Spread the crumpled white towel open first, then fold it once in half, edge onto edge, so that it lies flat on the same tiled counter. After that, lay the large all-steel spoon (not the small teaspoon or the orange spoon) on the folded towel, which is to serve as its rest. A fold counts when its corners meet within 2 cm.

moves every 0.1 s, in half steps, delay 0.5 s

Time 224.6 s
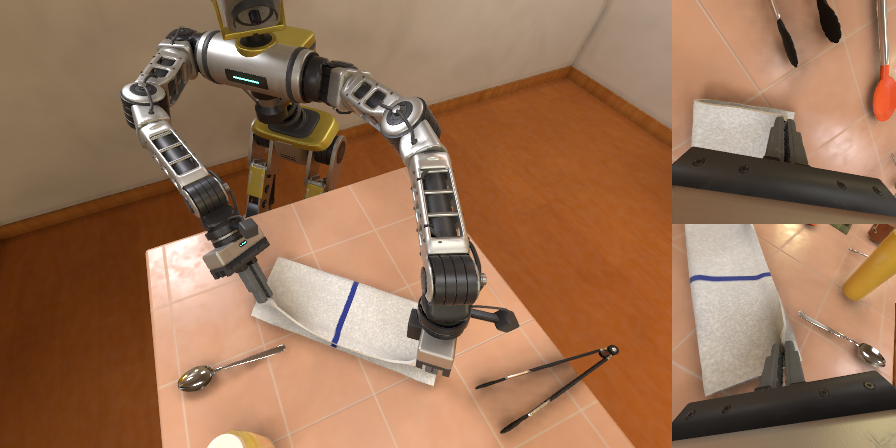C554 R464653318542568441454460421006e399609408 L538653286506596473463477410003e532598373

hold
hold
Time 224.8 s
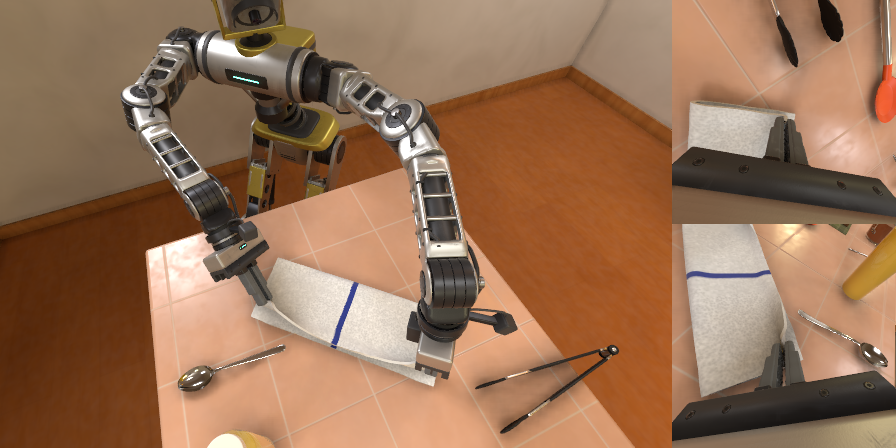C554 R464654317542568440454460421006e399610408 L538654286506596473462477410003e532598373

R499498498500502500512 L499500498500500500513
L499498498
R498496496497500499508 L498496496497500499510
R497488493495500498500 L497488493496500500500
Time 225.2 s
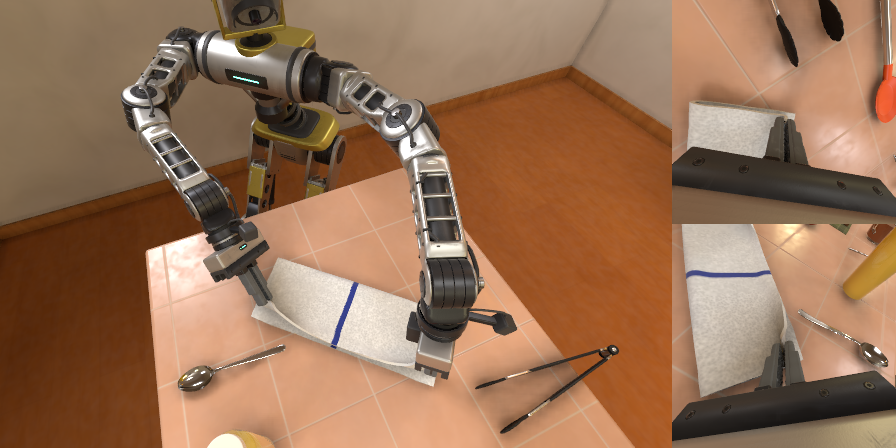C554 R464654317542568440454459421006e399610408 L538654286506596473462477410003e532598373

R496478491495500498505 L496478491493500499505
R495462485493502499500 L493462485488500499500
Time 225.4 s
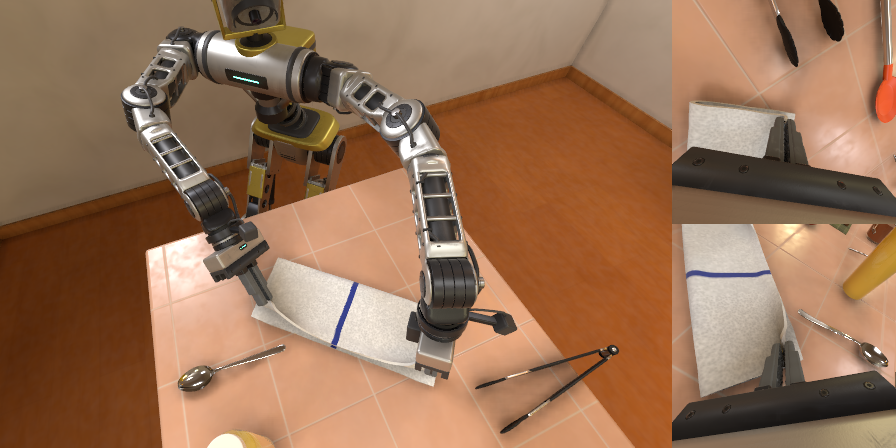C554 R464654317542568440453459421018e399609408 L538654286506596473463477410016e532598373

R494452481490502498500 L494454481488500499500
R495460485493500499500 L494460483490500498500
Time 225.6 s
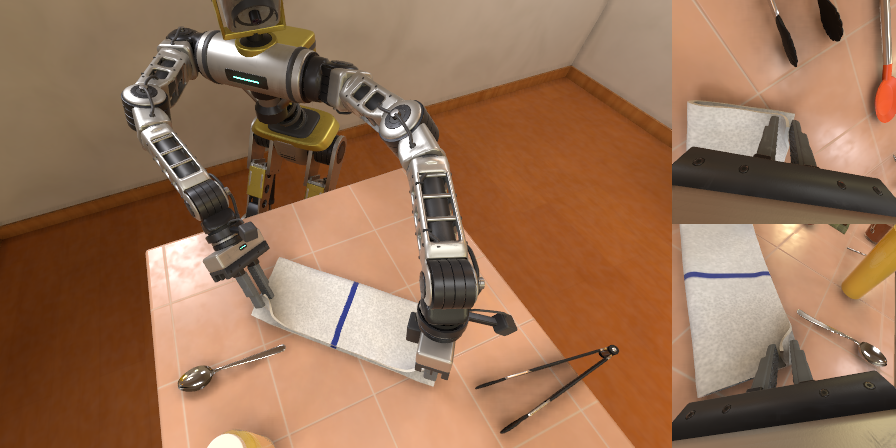C554 R464653317542568439453459422026e399609408 L538653286507596472462477410026e532598373

R494474487496502500500 L495472489492500497500
R500486496 L498486495
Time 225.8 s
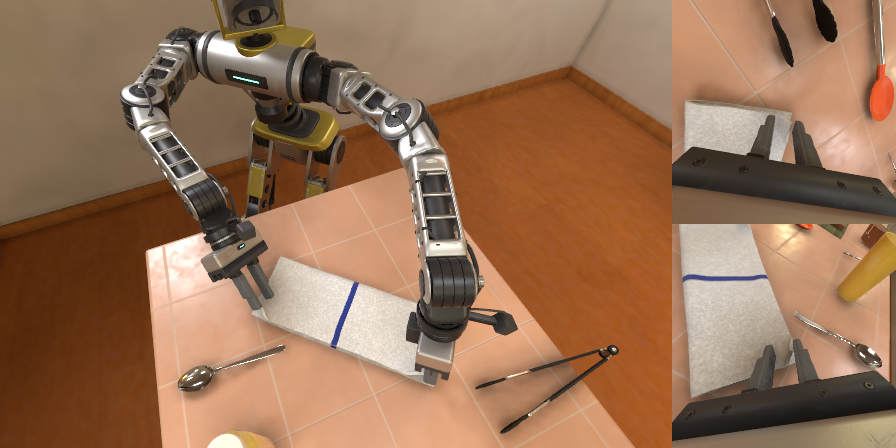C554 R463651316543566438453458423031e398609408 L537651285507595470462474411031e532597373

R500496500497500499500 L499496498498500501500
hold
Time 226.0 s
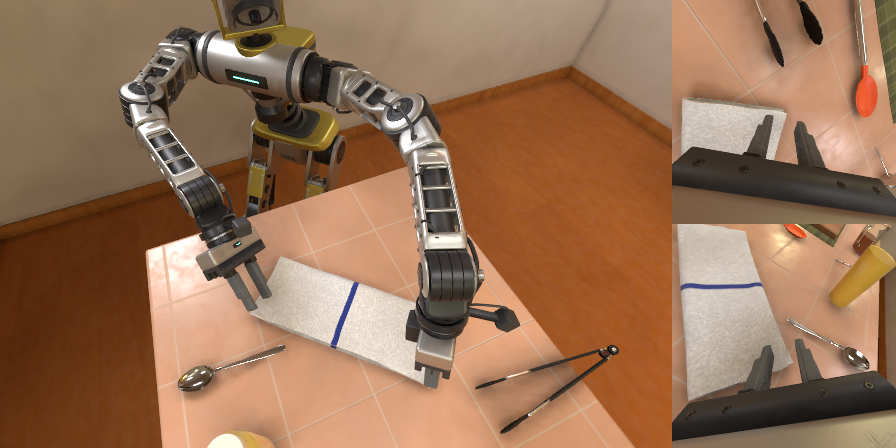C554 R463646314543563435452455425031e399607409 L537646283507594465462470412031e531595374

hold
R492496512502500504500 L483500506501496506500
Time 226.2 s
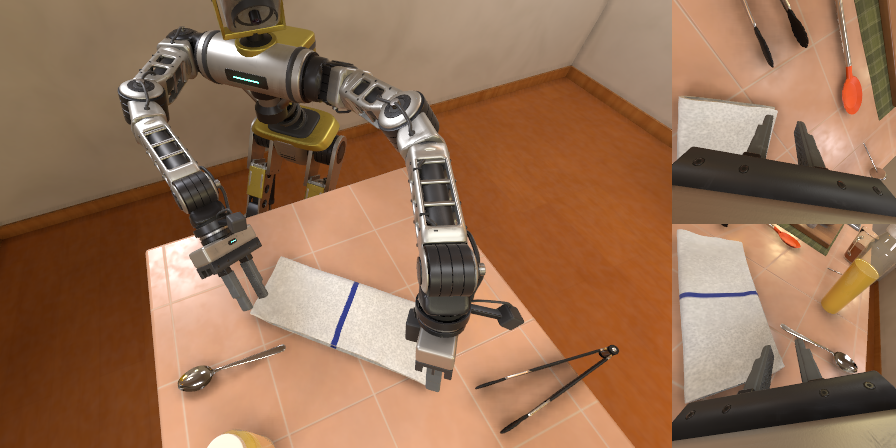C554 R462643312542562434452454426031e399606409 L536643281508592462462468413031e531594374

R480490529505498506504 L462498513501492513500
R466482551508498512500 L435494521500488524500
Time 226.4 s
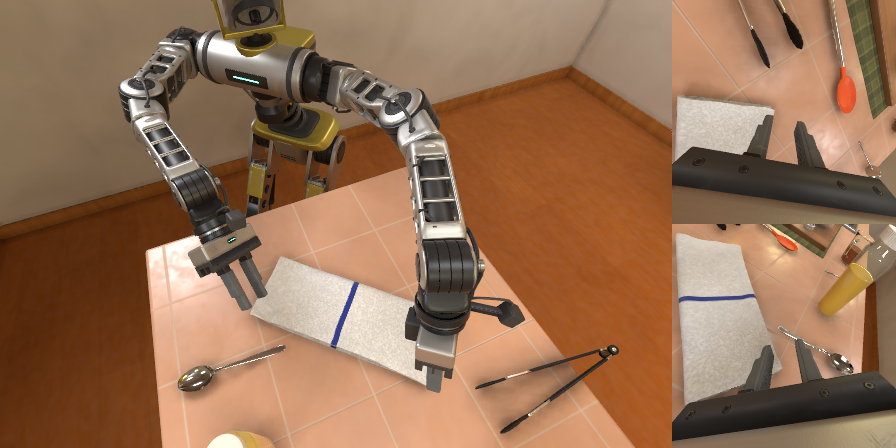C554 R462642312542561433452453426031e399606409 L536642281508592462462468413031e531594374

R455476571510496517504 L411494527500482533500
R449472582512496521500e436428533 L396494532501480537500
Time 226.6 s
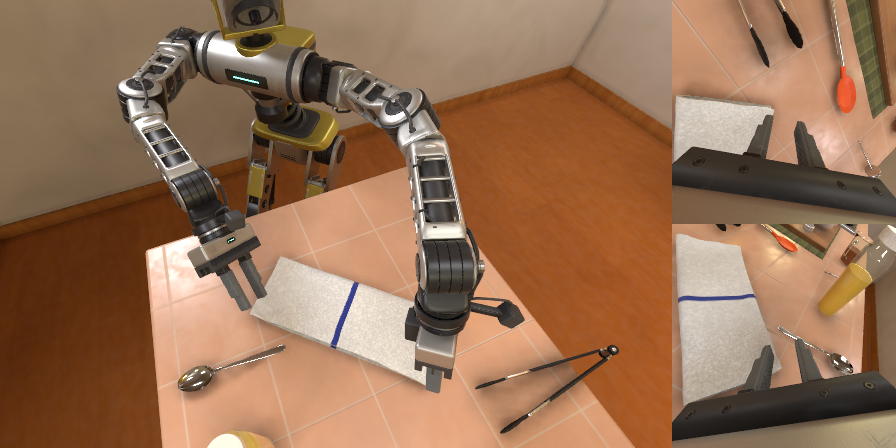C554 R462642312542561433451453426031e398606409 L536642281508592462462467413031e531594374

R446472584512496521503e442430537 L390492532503480540500
R448474583514496520500 L390496528503480540500
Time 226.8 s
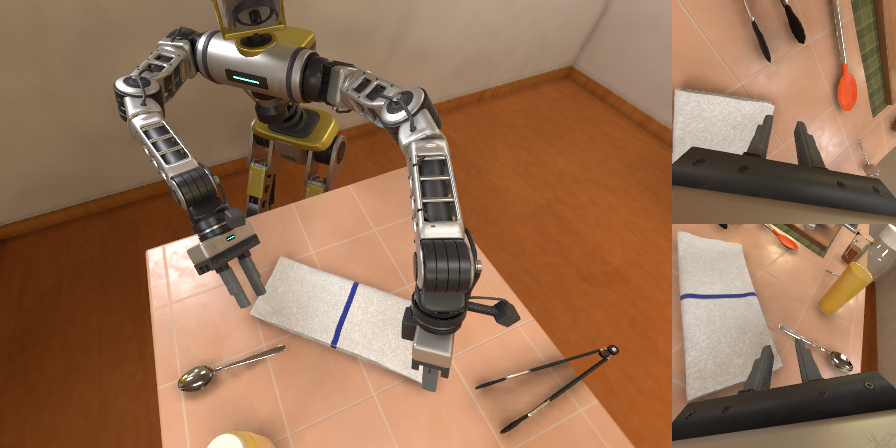C554 R460641315541563435453453425034e395603409 L532642282505593462466466412031e532592375

R450476578515494519500 L390502524504480538500
R457480570517494519500 L388512515507482534500
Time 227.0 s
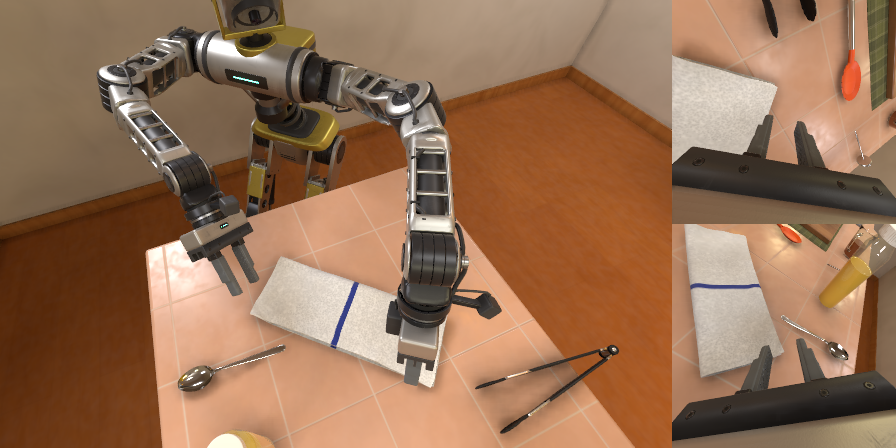C554 R455638323538568437457453423038e387596412 L522641285496592462477462410031e535590377

R463484563519492518506 L387518507510484531500
R467486559519492518500 L389522502511486528500
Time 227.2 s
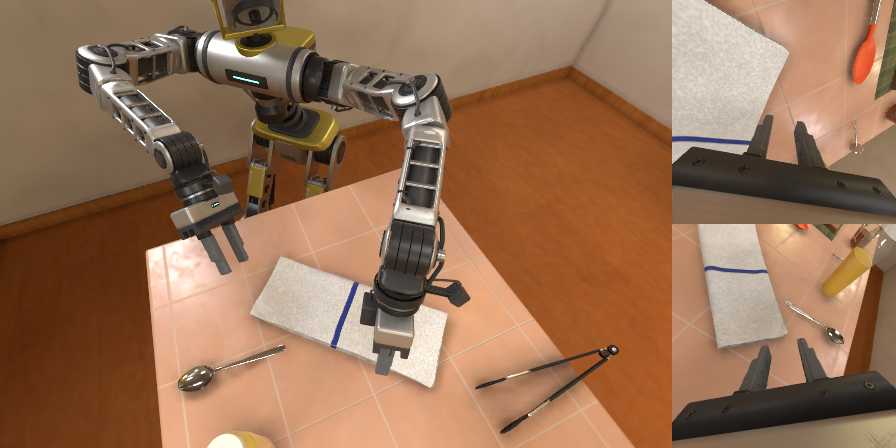C554 R449635332533573441462453421041e381588416 L510641289485591462490461409031e537588379

R468488556519492518500 L391524501511486528496
R470488555519492518500 L395524501511486528500
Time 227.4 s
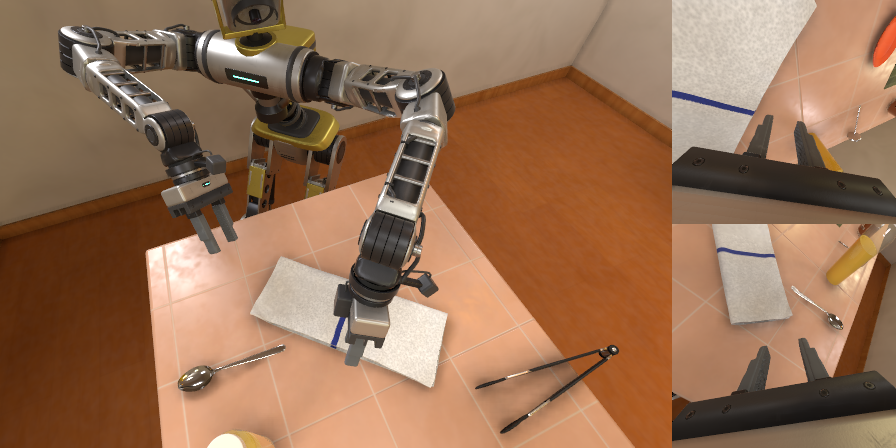C554 R444632341529579445467454417041e375583420 L498641292475589462503461408031e537588380

R472488550518494516503 L403520500510488526500
R479490536514496511500 L427514498506492519500
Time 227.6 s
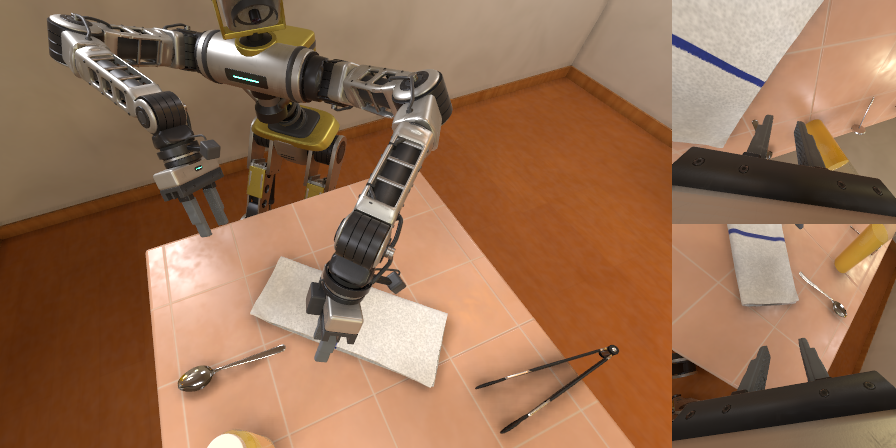C554 R439630348524584451472458414047e372580423 L485643293467587463513465407031e534588378

R487494524510496507500 L453510499503494512500
R494498511 L478504499
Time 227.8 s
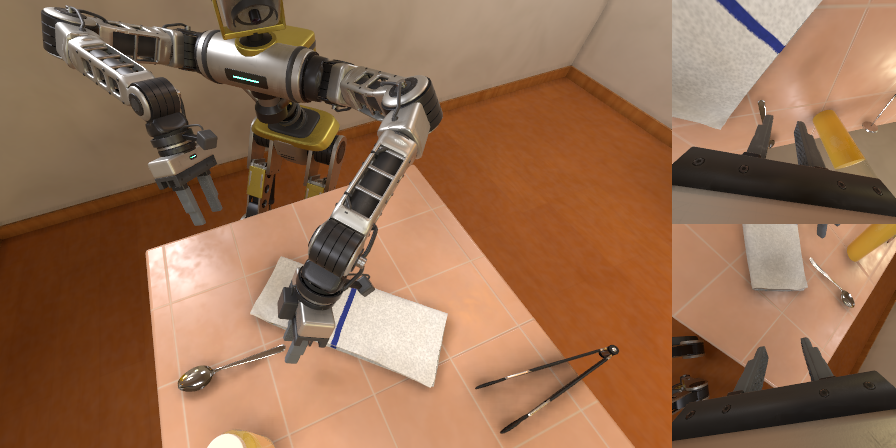C554 R436629354520588458477462410047e371578425 L472645293460585465522471407027e529590375

L494502501501500502500
R500500500
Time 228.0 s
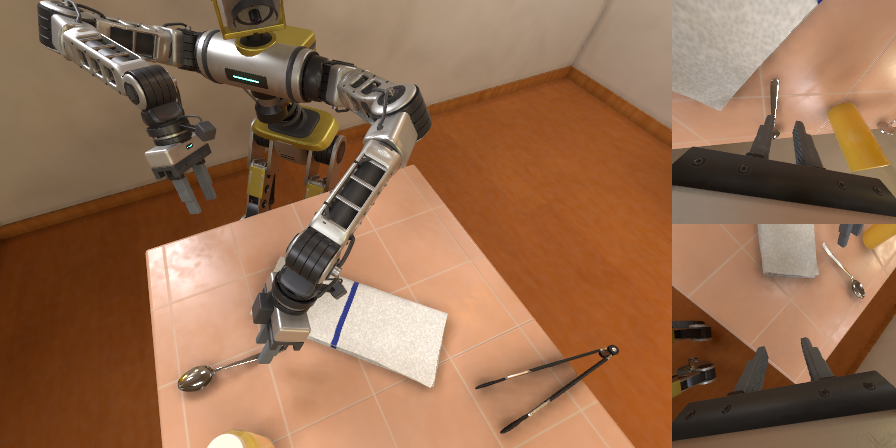C554 R433628360515592464481467407050e370576427 L461648293453582466529478407027e525592372

hold
L500502500
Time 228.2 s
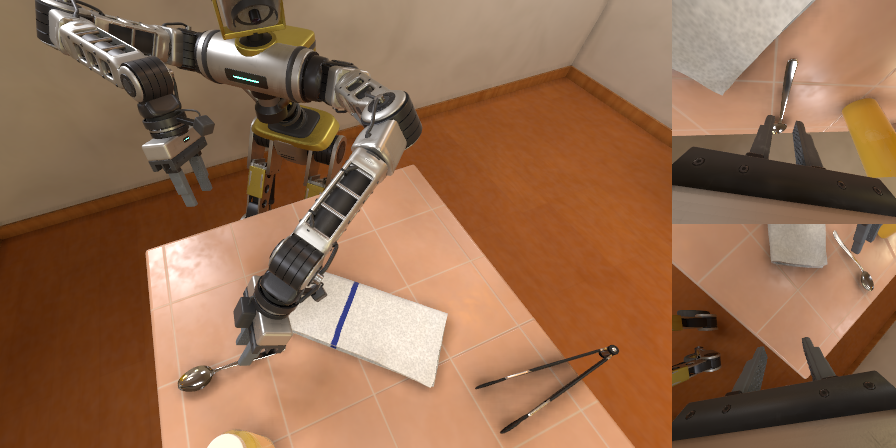C554 R431627363513594468483470406050e369575428 L456649293450580466532480407027e522593371

L496510495
L490522492e482506495
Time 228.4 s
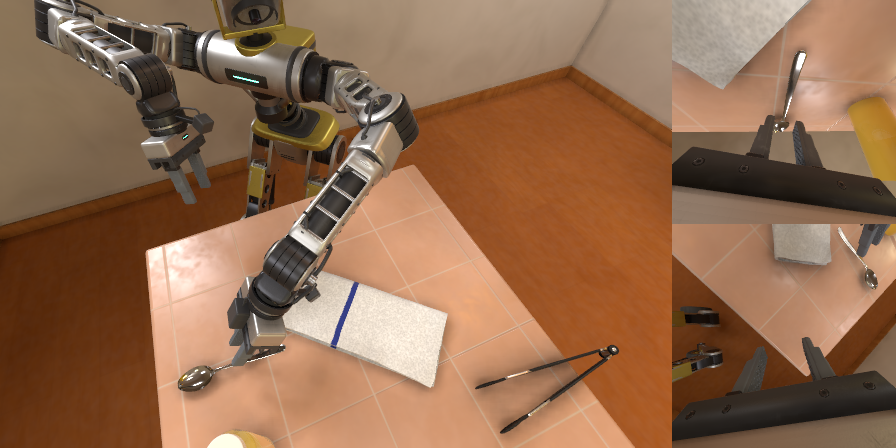C554 R431627363513594468484470406050e369575428 L455649293450580466533481407027e522593371

L485530491e477506493
L486532493e473502493
L491526495e478500495
